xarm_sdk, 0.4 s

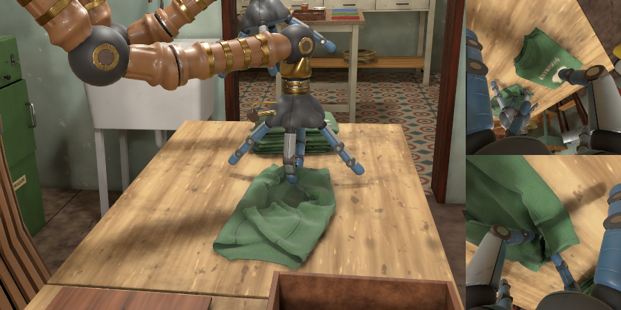R 687 26 18, -1 -4 -100, 24 97 -4, 53, tips 0 -37 178, 144 0 159, 0 35 177, -141 0 162. L 656 289 201, 21 -18 -96, 20 97 -14, 89, tips 0 54 179, 144 0 159, 0 -54 179, -146 0 158. Camera 611 -1205 500, -5 94 -34, 100 4 -3
right.set_servo_cartesian([687.4, 25.9, 18.1, -177.9, 0.0, 166.2])
right.set_gripper_position(229)
right.move_thumb(0.0, -37.1, 177.6)
right.move_index(144.1, 0.0, 159.1)
right.move_middle(0.1, 35.0, 177.0)
right.move_ring(-140.9, 0.0, 162.1)
left.set_servo_cartesian([655.6, 289.1, 201.4, -171.6, 13.7, 170.3])
left.set_gripper_position(388)
left.move_thumb(0.0, 54.4, 178.8)
left.move_index(144.2, -0.1, 159.3)
left.move_middle(0.0, -54.5, 178.6)
left.move_ring(-145.7, -0.1, 157.7)

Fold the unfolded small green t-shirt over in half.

right.set_servo_cartesian([686.5, 25.7, 15.2, -177.9, 0.0, 166.2])
right.set_gripper_position(161)
right.move_thumb(0.0, -30.7, 176.2)
right.move_index(131.5, 0.0, 168.8)
right.move_middle(0.1, 27.0, 175.2)
right.move_ring(-129.7, 0.0, 170.2)
left.set_servo_cartesian([655.9, 289.0, 201.4, -171.6, 13.7, 170.3])
left.move_thumb(0.0, 54.5, 178.7)
left.move_index(147.4, -0.1, 156.8)
left.move_middle(0.0, -54.6, 178.5)
left.move_ring(-145.8, -0.1, 157.4)
